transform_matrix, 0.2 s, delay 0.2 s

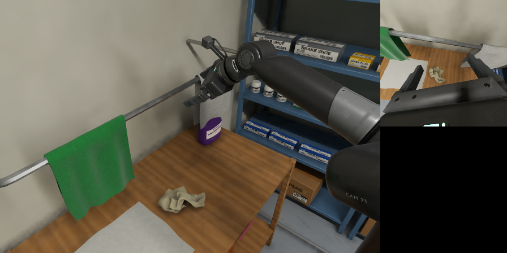R 464 357 1410, 57 55 -61, 82 -48 33, 110. Camera -207 418 1760, 81 -5 -59, -7 -100 -2
matrix: 0.109 0.816 0.568 0.464 0.682 -0.477 0.555 0.357 0.723 0.327 -0.608 1.410; gripper: 0.110

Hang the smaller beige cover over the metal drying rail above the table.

matrix: -0.029 0.893 0.449 0.460 0.841 -0.221 0.494 0.352 0.541 0.392 -0.744 1.334
